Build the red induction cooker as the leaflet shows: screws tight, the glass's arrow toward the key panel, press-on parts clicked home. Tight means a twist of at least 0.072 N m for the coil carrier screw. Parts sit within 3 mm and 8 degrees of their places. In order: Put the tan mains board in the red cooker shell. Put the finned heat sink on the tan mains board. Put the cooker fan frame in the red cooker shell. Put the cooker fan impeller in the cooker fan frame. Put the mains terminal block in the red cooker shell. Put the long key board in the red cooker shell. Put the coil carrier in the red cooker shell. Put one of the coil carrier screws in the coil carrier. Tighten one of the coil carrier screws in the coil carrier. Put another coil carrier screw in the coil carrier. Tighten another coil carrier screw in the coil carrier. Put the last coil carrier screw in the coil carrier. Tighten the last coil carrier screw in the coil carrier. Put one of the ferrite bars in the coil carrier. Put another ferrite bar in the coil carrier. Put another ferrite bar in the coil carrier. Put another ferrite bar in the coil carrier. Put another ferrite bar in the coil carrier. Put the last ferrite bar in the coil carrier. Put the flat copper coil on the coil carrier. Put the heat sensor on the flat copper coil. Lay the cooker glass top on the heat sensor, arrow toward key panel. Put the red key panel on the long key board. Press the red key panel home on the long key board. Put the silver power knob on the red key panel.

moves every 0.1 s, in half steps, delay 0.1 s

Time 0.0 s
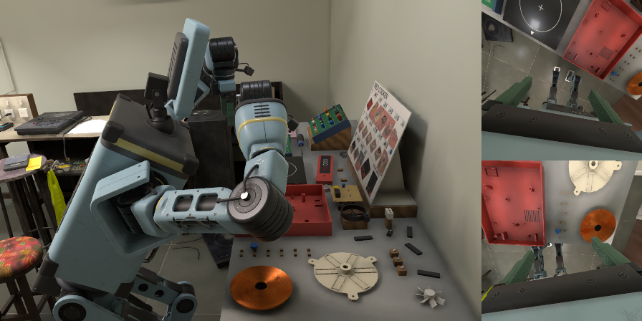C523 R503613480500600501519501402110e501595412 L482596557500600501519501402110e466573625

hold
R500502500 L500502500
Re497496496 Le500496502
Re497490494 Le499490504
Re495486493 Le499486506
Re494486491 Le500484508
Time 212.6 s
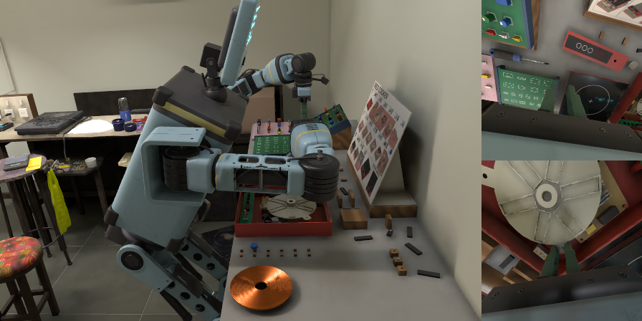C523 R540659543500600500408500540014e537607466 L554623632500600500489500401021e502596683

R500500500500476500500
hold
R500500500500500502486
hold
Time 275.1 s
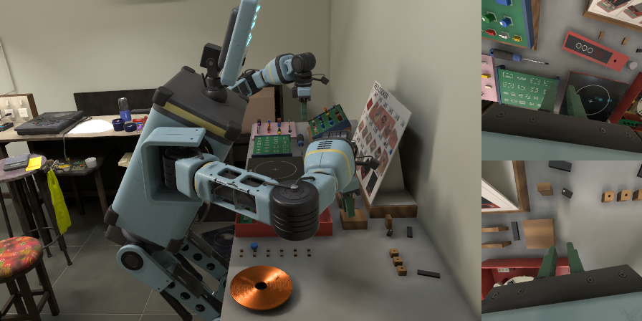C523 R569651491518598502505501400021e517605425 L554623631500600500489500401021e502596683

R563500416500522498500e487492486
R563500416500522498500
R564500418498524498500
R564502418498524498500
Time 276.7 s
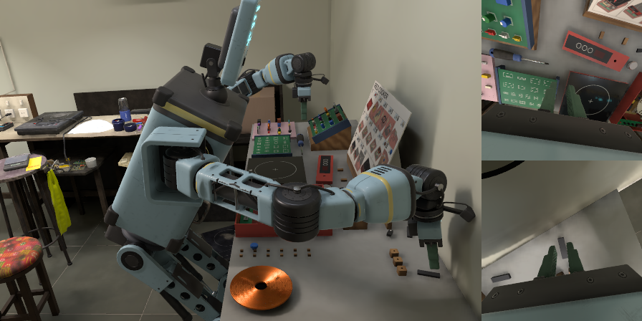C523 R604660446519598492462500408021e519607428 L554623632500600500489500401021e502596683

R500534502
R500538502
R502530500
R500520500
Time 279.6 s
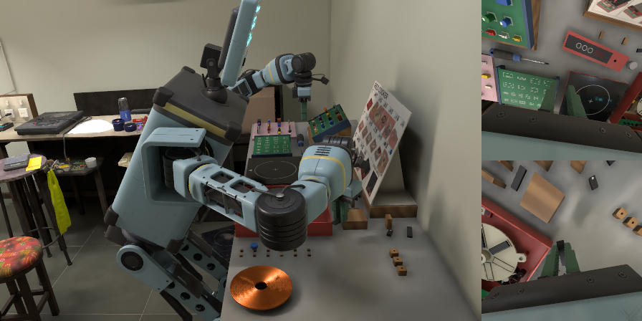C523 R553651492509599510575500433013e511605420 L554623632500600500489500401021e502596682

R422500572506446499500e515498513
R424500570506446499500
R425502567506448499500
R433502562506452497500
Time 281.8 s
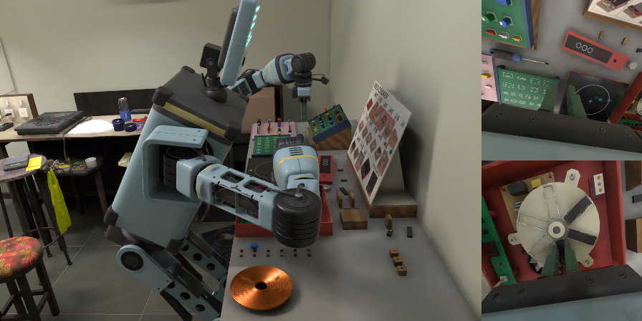C523 R527657516502598520600499491013e520611429 L554623631500600500489500401021e502596683

R499500504502500500500
R498500500
hold
hold
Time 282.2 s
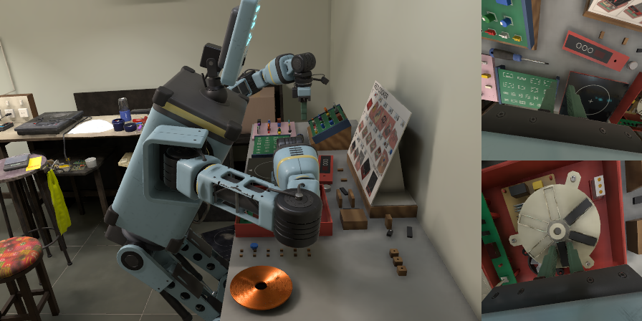C523 R527657517503598520600499491021e520611429 L554623632500600500489500401021e502596683

R502486500
R506472501498504500500e507476503
R523472506497522505500e515474513
R545480510496544509500e518482521
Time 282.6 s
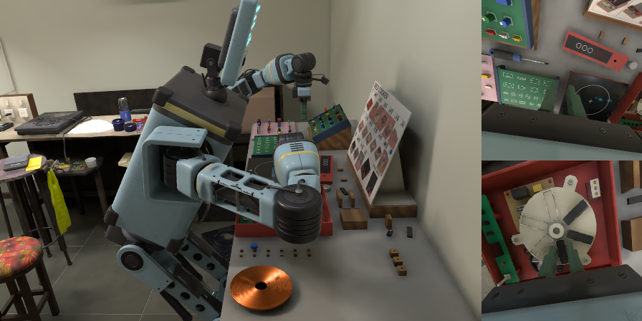C523 R529653517503598519599500484021e521607430 L554623631500600500489500401021e502596683

R558488513494556511500e522488528
R564494514492560510500
R562500515492562510500
R564500514494562509500
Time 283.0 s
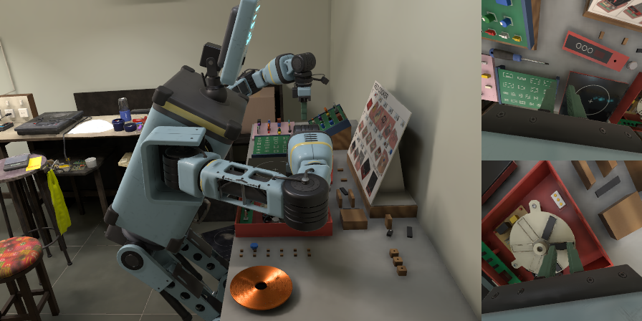C523 R542651520502599513583506444021e526605438 L554623632500600500489500401021e502595683

R564500514493562507500
R564500514493560505500
R562500515493562505500e522488543
R562502515493562503500e520486541
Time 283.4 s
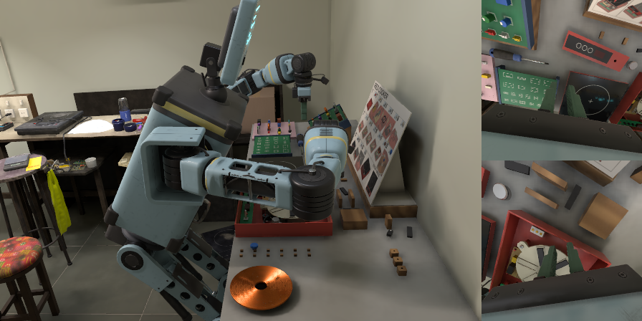C523 R556651523500600508548507413021e531604446 L554623632500600500489500401021e502596683

R564506514493562503500
R564510514492560502500
R558522513492558502500
R551530511494550499500
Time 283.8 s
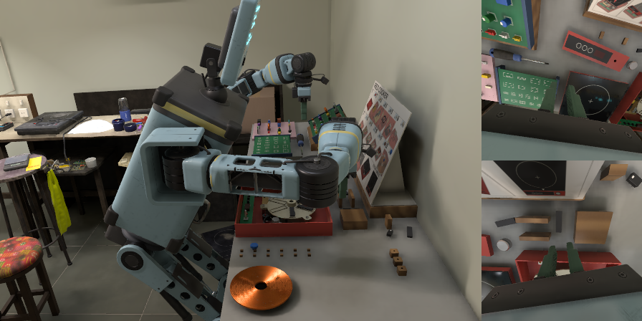C523 R569654526500600502505502400021e535604456 L554623632500600500489500401021e502596683

R532534506496532499500
R515530503498514500500
R504518501
R500506500
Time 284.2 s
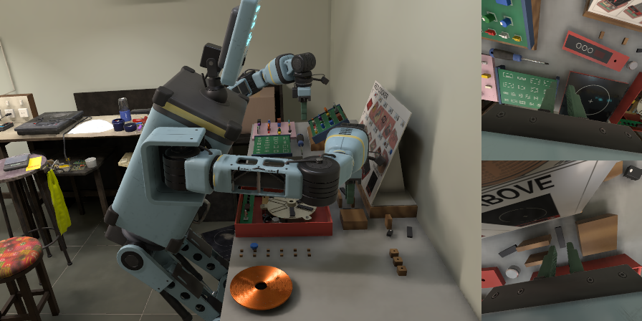C523 R573660527499600500489500401021e536607460 L554623631500600500489500401021e502596683

hold
hold
R498518500500502498500
R498534500e500508500
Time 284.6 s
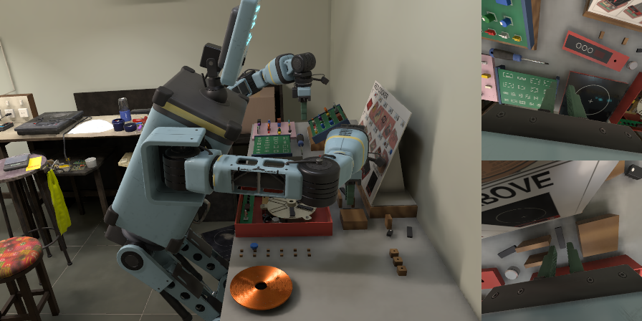C523 R573661527500600500489500401021e536607460 L554623632500600500489500401021e502596683

R498538500500502500500e498514498
R498530500502502500500e497518496
R498520500e497514496
R500508500e500502500
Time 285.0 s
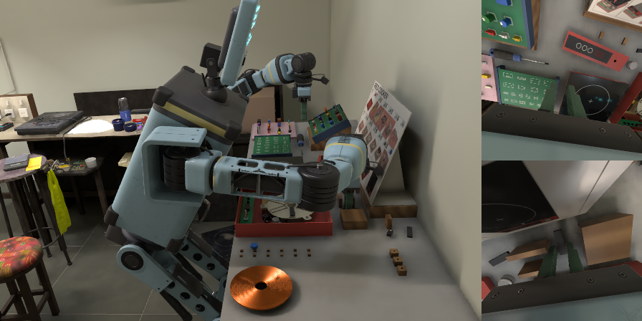C523 R573668527500600500488500401021e535611460 L554623632500600500489500401021e502596683

hold
R500500500500500500479
hold
hold
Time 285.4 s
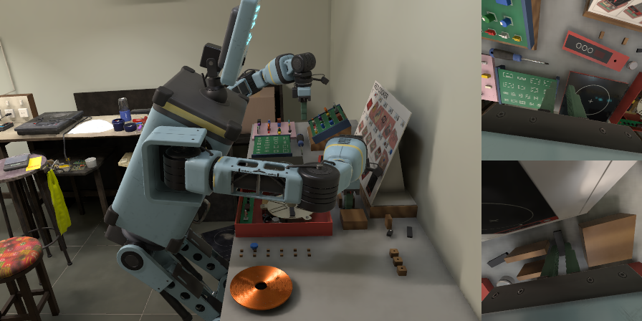C523 R573668527500600500488500401013e535610460 L554623632500600500489500401021e502596683

hold
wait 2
R500484500
R498464500
R492440502500502500500
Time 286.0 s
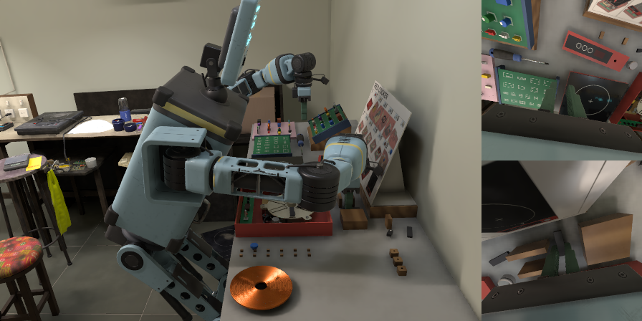C523 R573664527501600500488500401013e536608459 L554623632500600500489500401021e502596683

R478428502500506500500
R450436506500512500500
R420460509500518500500e494476479
R402480511500524500500
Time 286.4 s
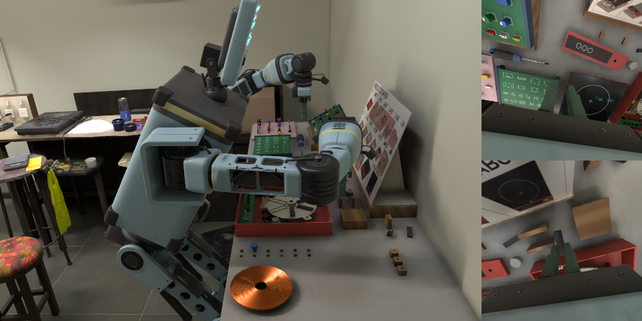C523 R563652528501600500480501402013e535602456 L554623632500600500489500401021e502596683

R396494512500526502500
R394500512500526502500
R392502513500526502500
R394502510500526502500e502496508
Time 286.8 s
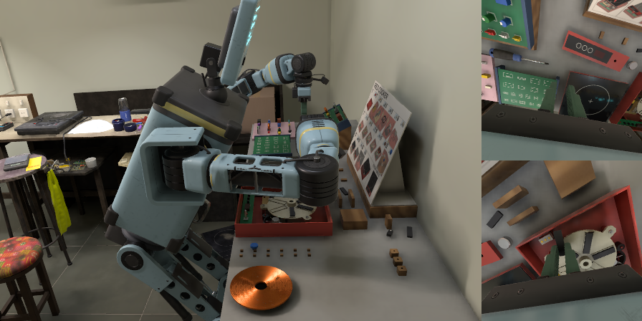C523 R540651531502600500461501408013e534603454 L554623632500600500489500401021e502596683

R394502510500526502500
R400502511500524500500
R414506510500522502500
R444514507500514502500
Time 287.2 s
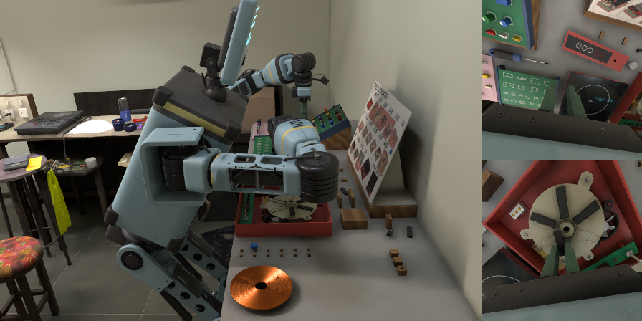C523 R519652533502600500445501416013e535602458 L554623632500600500489500401021e502596683

R472520503500506502500
R490516502500502500500
hold
hold
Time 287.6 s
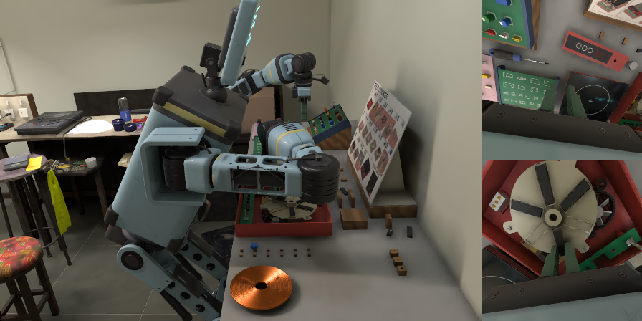C523 R516655533501600500443501418013e536604459 L554623632500600500489500401021e502596683

hold
R502506502
R501510504
R500512502
R502512498
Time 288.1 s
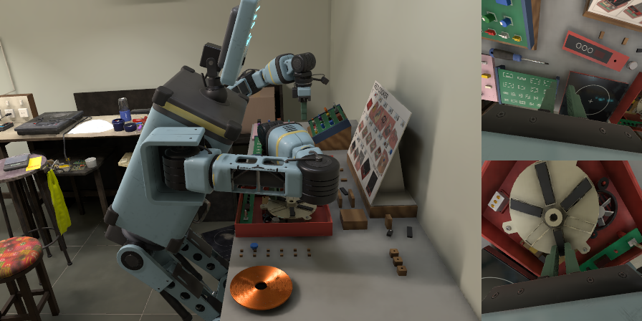C523 R516656534501600500443501418013e536605460 L554623632500600500489500401021e502596683

R503510495
R506508497
R504506499
hold
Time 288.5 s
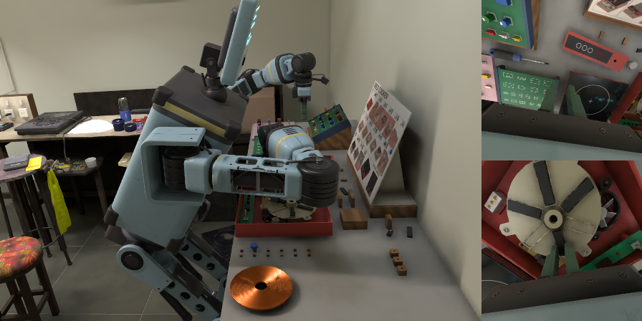C523 R516658533501600500443501418013e536606459 L554623632500600500489500401021e502596683

hold
R504502499
R504500499500500502515
R504500499500500502508
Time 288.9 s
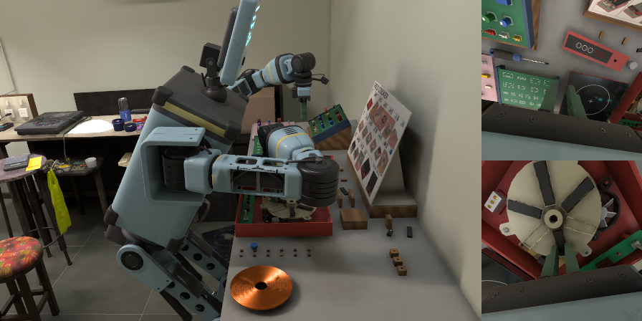C523 R516658533501600500443500418020e536606459 L554623632500600500489500401021e502596683

R502500500500500500500
hold
hold
hold
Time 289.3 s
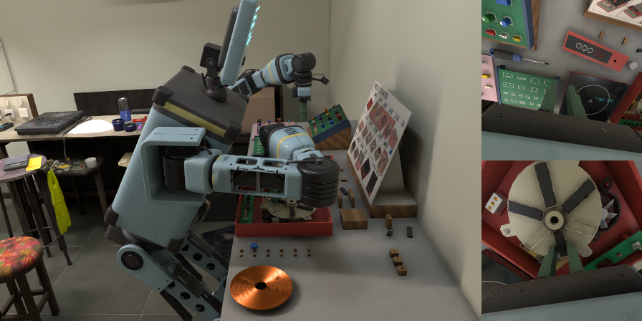C523 R517658533501600500443500418021e536606459 L554623632500600500489500401021e502596683

R500482498 L505506485500508500500
R502464489 L510512469500516498500
R509456460 L516520446502528498500
R517458430 L523528428501536496500
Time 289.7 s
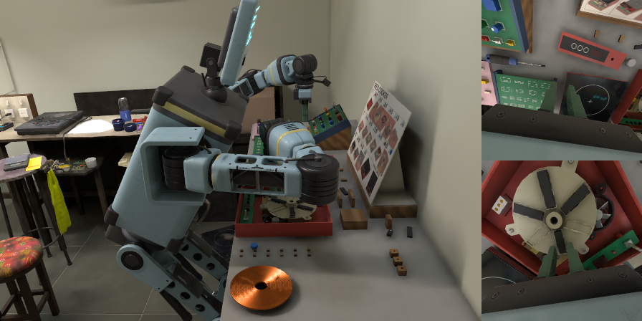C523 R517651530501600500443500418021e534603455 L556625625501600500478500402021e507596680

R521462410 L526532415501542496500
R524464402e445476395 L528534411501546496500
R523466400 L529534409501548496500
R525466397 L529536409501548494500e565508445
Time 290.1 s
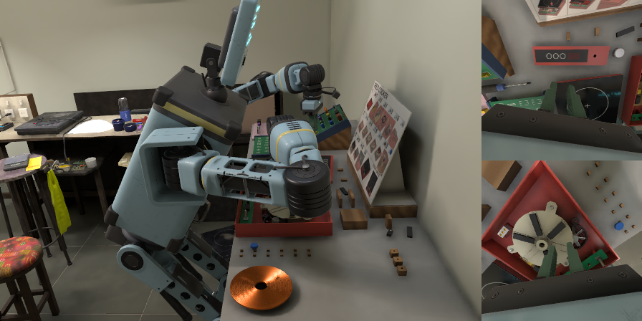C523 R522643509501600500443501418021e523598433 L562632607504600501447503415021e521598671

R525468395 L529536409503546493500e562504439
R525468395498500502500 L529534409503546495500
R525468397 L529534409503546495500
R523470396 L528538411503548495500
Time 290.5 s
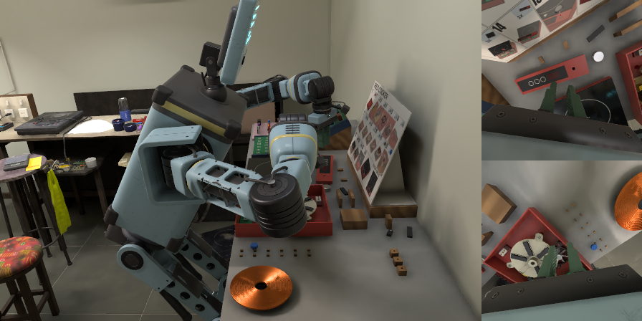C523 R527637487500600500443500418021e505597415 L568640587508600501422507438021e534600657

R525466397 L528534411503546495500
R525468397 L526536412505544495500
R525468395 L527538417505542495500e537508428
R525468397 L524540424503540495500
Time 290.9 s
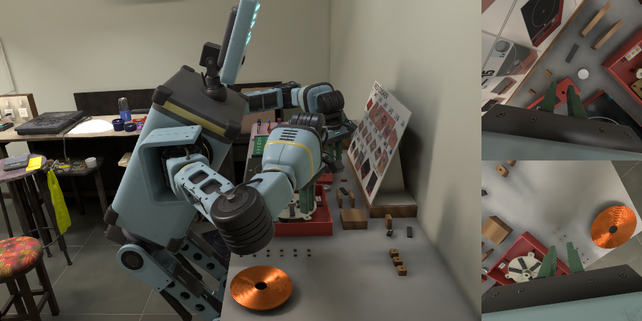C523 R533629464500600500443500418021e489597405 L574648568511599502406511468021e543603640

R522470404 L521544439503532495500
R522470412 L515548452504524497500
R517478431 L509546472502516498500
R511486453 L504536487
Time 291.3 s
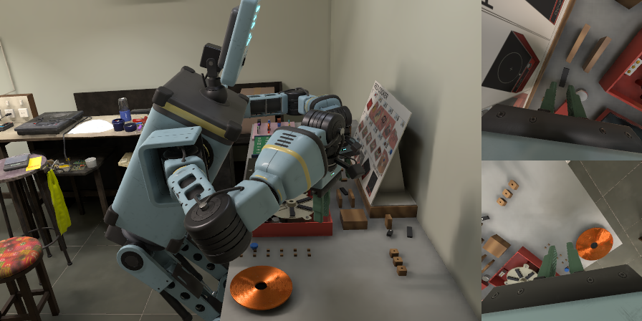C523 R537623446500600500443500418021e480597402 L577658557513599502402514487021e547607631

R506492478 L502518498
L500506500500500500500
R500500500
hold
L500502502
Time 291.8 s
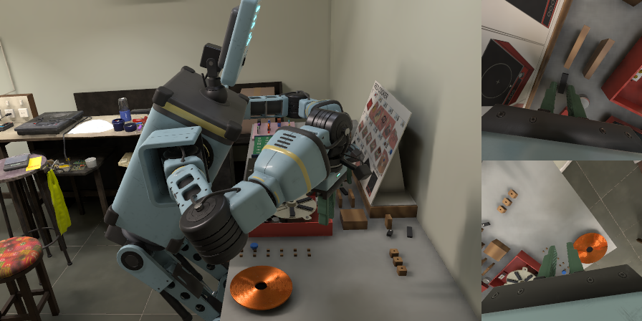C523 R538622443500600500443500418021e479597402 L577660557514599502402514488021e547608630

L499516506500498500500
L498534509500496500500
L497540507
L499534504500498500500
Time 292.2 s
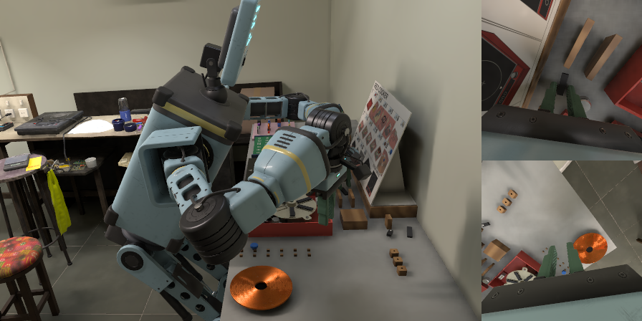C523 R538622443500600500443500418021e479597402 L577666558514599502402514486021e546612631

L498520502
hold
hold
L500504500500500500480
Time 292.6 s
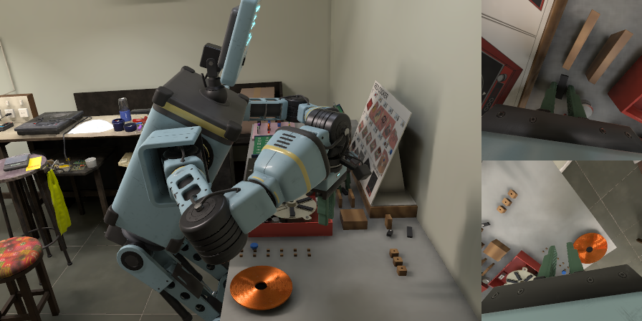C523 R538622443500600500443500418021e479597402 L577668558514599502402514486020e546613632

hold
hold
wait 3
L500488500
L498470500e502478502
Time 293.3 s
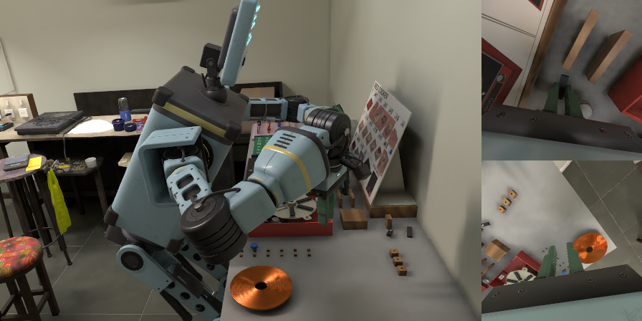C523 R538622443500600500443500418021e479597402 L577668558514599502402514486013e546612632

L491446496500502502500
L478432490
L455438478501506504500
L435452470501510506500
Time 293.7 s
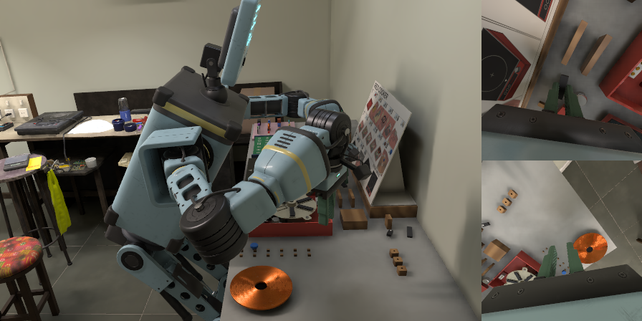C523 R538622443500600500443500418021e479597402 L573656557513599502402513487013e547606631

L422470464502512508500
L413484462500512508500e507492474
L408496459500512508500e508496468
L408500459500514508500
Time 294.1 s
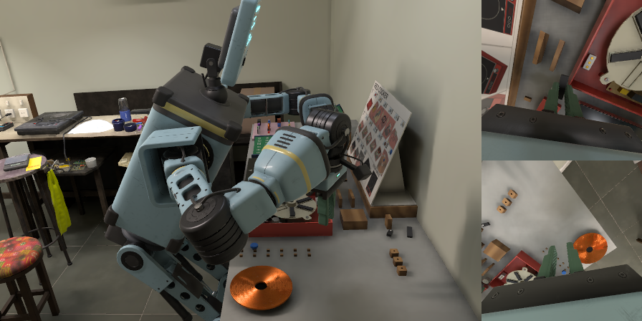C523 R538622443500600500443500418021e480597402 L556651549508600501400508496013e548604625

L411500460500514508500
L413500460500512508500
L419504463500510508500
L429508469500510508500
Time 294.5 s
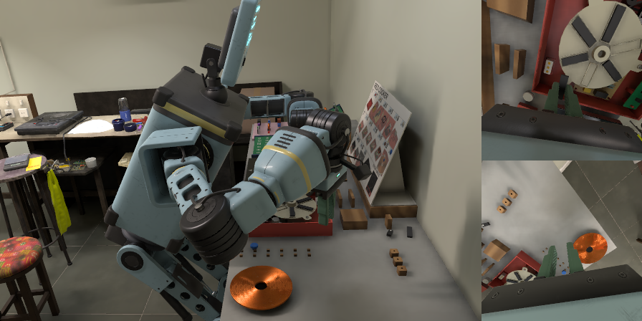C523 R538622443500600500443500418021e480597402 L537651541503600501400503505013e550606615

L451514479499508504500
L473518489498504502500
L491512496
L498504498
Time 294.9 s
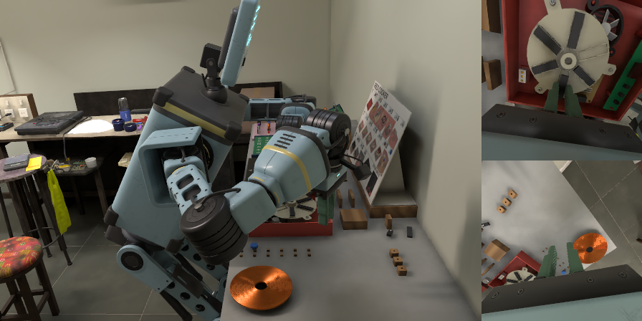C523 R538622443500600500443500418021e480597402 L528654537500600500400500510013e550608611

hold
hold
L503508504
L503514506502500498500
L502516502
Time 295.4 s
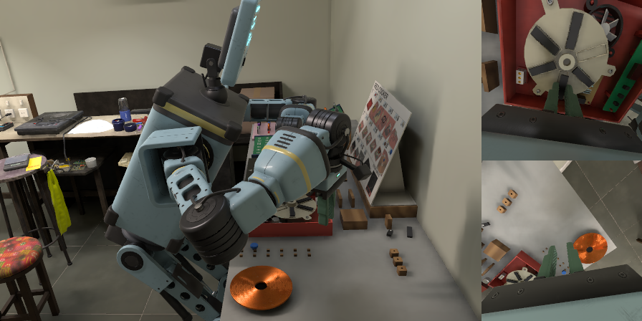C523 R538622443500600500443500418021e479597402 L528655537500600500400500510013e550609611

L501514496
L499512494
L499510496
L500506498
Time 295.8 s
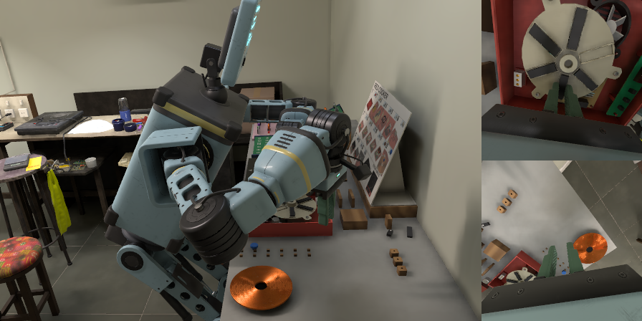C523 R538622443500600500443500418021e480597402 L528658537501600501400501509013e550610610

Le500496498
hold
hold
L500502498
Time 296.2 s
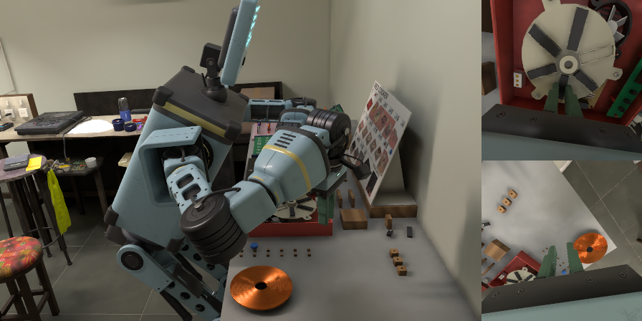C523 R538622443500600500443500418021e479597402 L528658537501600501400501509013e550610610

L500502498500500500515
L500500498500500500508
hold
R500500500
